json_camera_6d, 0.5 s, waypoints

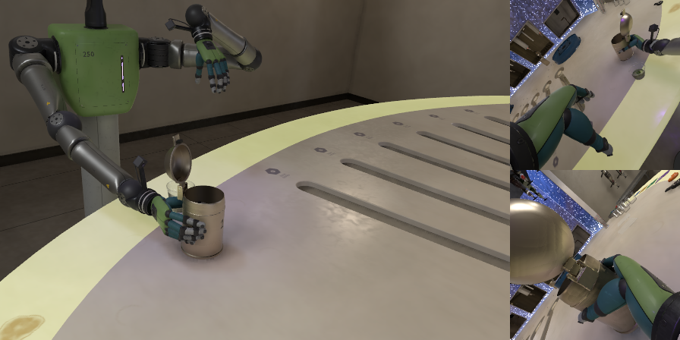R -125 106 1079, 100 8 3, 0 41 -91, 96, tips 15 -9 124, 21 106 124, 4 101 125, -13 101 122, -28 104 103. L -154 -271 1429, -8 91 41, -57 -38 73, 96, tips 15 12 123, 21 -106 124, 4 -106 125, -13 -107 122, -28 -104 102. Camera 643, 8 -91 -41
{"right": {"position": [-0.125, 0.106, 1.079], "rotation": [0.083, -0.910, -0.407, -0.004, 0.408, -0.913], "gripper": 0.096, "thumb": [0.015, -0.009, 0.124], "index": [0.021, 0.106, 0.124], "middle": [0.004, 0.101, 0.125], "ring": [-0.013, 0.101, 0.122], "little": [-0.028, 0.104, 0.103]}, "left": {"position": [-0.154, -0.271, 1.429], "rotation": [-0.817, 0.172, -0.550, -0.570, -0.379, 0.729], "gripper": 0.096, "thumb": [0.015, 0.012, 0.123], "index": [0.021, -0.106, 0.124], "middle": [0.004, -0.106, 0.125], "ring": [-0.013, -0.107, 0.122], "little": [-0.028, -0.104, 0.102]}}

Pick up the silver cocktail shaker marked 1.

{"right": {"position": [-0.122, 0.082, 1.067], "rotation": [0.085, -0.909, -0.409, -0.005, 0.410, -0.912], "gripper": 0.081, "thumb": [0.016, 0.039, 0.126], "index": [0.020, 0.078, 0.129], "middle": [0.004, 0.084, 0.125], "ring": [-0.012, 0.094, 0.123], "little": [-0.028, 0.099, 0.106]}, "left": {"position": [-0.154, -0.271, 1.429], "rotation": [-0.818, 0.173, -0.549, -0.570, -0.379, 0.729], "gripper": 0.096, "thumb": [0.015, 0.012, 0.123], "index": [0.021, -0.106, 0.124], "middle": [0.004, -0.106, 0.125], "ring": [-0.013, -0.107, 0.122], "little": [-0.028, -0.104, 0.102]}}
